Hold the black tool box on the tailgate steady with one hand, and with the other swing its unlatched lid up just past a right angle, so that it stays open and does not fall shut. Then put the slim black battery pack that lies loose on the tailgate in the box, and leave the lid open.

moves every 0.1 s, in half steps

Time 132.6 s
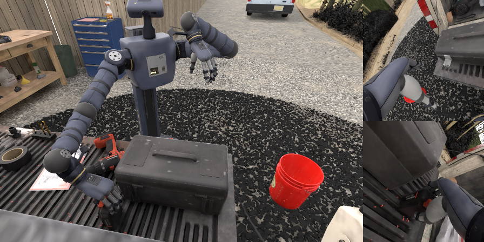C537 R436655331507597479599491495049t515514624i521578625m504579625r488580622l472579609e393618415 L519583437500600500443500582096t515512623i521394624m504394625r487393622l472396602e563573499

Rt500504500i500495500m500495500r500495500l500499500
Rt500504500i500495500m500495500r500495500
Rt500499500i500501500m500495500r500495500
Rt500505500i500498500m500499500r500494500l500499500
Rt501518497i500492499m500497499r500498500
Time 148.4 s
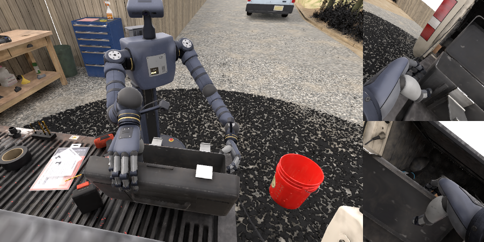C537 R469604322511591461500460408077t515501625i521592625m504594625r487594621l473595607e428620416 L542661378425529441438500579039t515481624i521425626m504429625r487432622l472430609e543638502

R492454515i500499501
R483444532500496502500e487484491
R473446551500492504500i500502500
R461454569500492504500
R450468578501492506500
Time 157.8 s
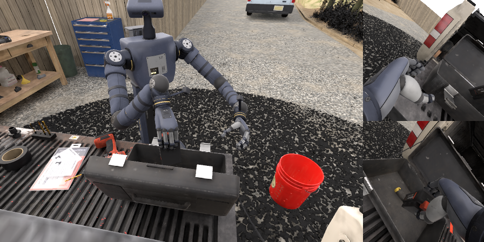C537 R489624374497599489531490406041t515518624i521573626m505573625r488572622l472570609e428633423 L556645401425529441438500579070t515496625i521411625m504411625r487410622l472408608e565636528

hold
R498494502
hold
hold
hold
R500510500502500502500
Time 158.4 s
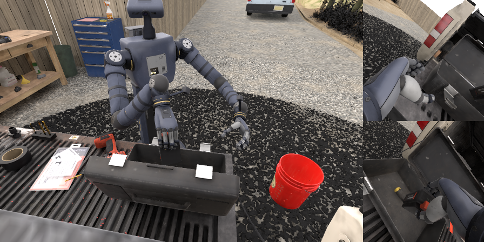C537 R489624374497599489531490406041t515518624i521573626m505573625r487572621l473570609e428633423 L556645401425529441438500579070t515496625i521411625m504411625r487410622l472408608e565636528

R500526500506500503500
R502548498515500504500
R502566498519502506500
R502580498519502506500
R500580498517500504500
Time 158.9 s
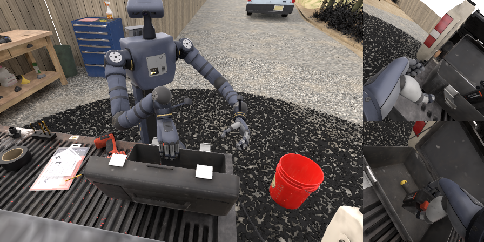C537 R489638374493600502531504405041t515518624i521573626m505573625r487572621l473570609e428637426 L556645401425529441438500579070t515496625i521411625m504411625r487410622l472408608e565636528

R500572500510500503500
R498558500504500502500
R500540502
R498524500
R500512500
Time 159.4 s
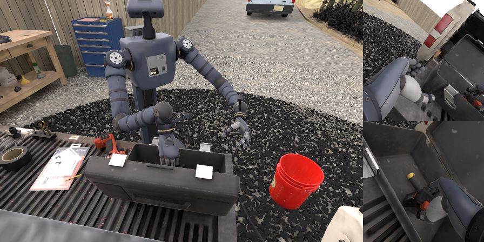C537 R489653374491599507531509405041t515518624i521573626m505573625r487572621l473570609e426643430 L556645401425529441438500579070t515496625i521411625m504411625r487410622l472408608e565636528

R500506500
R500500502
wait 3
R498500500t500516497i500490498m500497499r500498500l500499500
Rt499500500i500499500m500499500r500499500l500500501
Rt500499500i500502500m500502500r500502500l500502500
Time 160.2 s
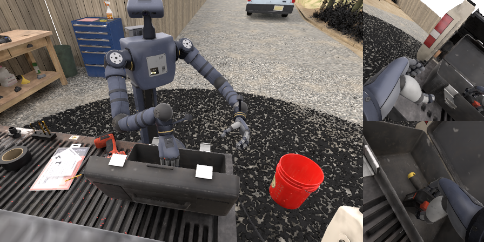C537 R489654374491599506531509405042t515516624i521574626m504574625r487572622l473570610e425643430 L556645401425529441438500579070t515496625i521411625m504411625r487410622l472408608e565636528

R500500502502500500500t500498500i500503500m500503500r500503500l500503500
Rt500497500i500504500m500504500r500504500l500505499
Rt500493499i500508499m500508500r500508500l500512500
R500500500t500490499i500514499m500512500r500512500l500514500
Rt500493500i500510499
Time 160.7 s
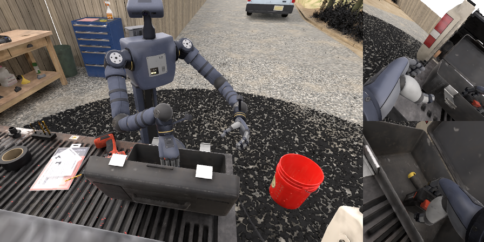C537 R489654374491599507531510405059t515509624i521584625m504583625r487582622l473583610e425643430 L556645401425529441438500579070t515496625i521411625m504411625r487410622l472408608e565636528

Ri500504500m500504500r500506500
Rl500503499
hold
Rt500501500
hold
hold
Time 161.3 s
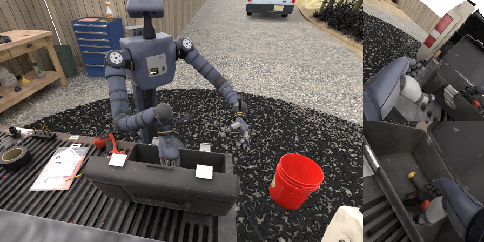C537 R489654374491599507531510405066t515506624i521588625m504587625r487587622l473590609e425643430 L556645401425529441438500579070t515496625i521411625m504411625r487410622l472408608e565636528

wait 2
R498494500
R498484500498500500500
R500468502496500498500
R500450502494500499500
R502434504490500497500
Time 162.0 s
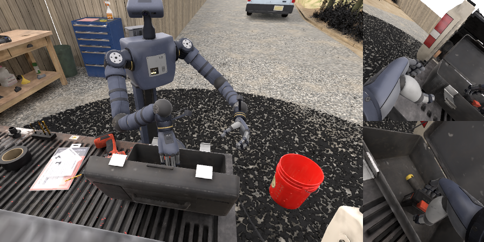C537 R489648374492600505531507405066t515506624i521588625m504587625r487587622l473590609e426641429 L556645401425529441438500579070t515496625i521411625m504411625r487410622l472408608e565636528

R505418510483500496500
R508410515479498494500
R512404521473498491500
R514410523471498489500e504480485
R512416523471498491500
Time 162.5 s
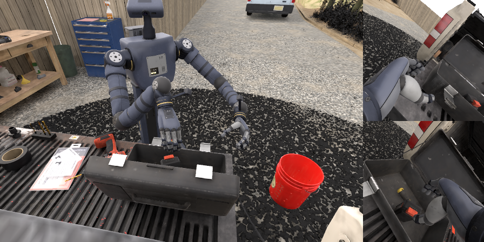C537 R492624378499599483532484406066t515506624i521588625m504587625r487587622l473590609e429636425 L556645401425529441438500579070t515496625i521411625m504411625r487410622l472408608e565636528

R510432517475498493500
R507454513483498494500
R505474508492498497500
R502488502496500498500
hold
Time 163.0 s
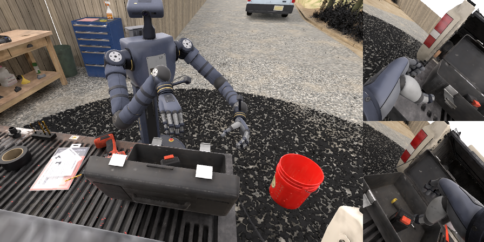C537 R494613380504595469532470410066t515506624i521588625m504587625r487587622l473590609e430633423 L556645401425529441438500579070t515496625i521411625m504411625r487410622l472408608e565636528

R500502500
hold
hold
hold
hold
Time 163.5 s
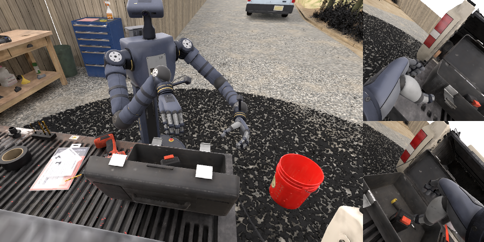C537 R494613380504595469531470410066t515506624i521588625m504587625r487587622l473590609e430633423 L556645401425529441438500579070t515496625i521411625m504411625r487410622l472408608e565636528

hold
hold
hold
hold
hold
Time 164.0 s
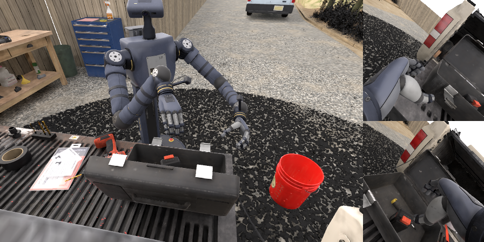C537 R494613380504595469532470410066t515506624i521588625m504587625r487587622l473590609e430633423 L556645401425529441438500579070t515496625i521411625m504411625r487410622l472408608e565636528

done
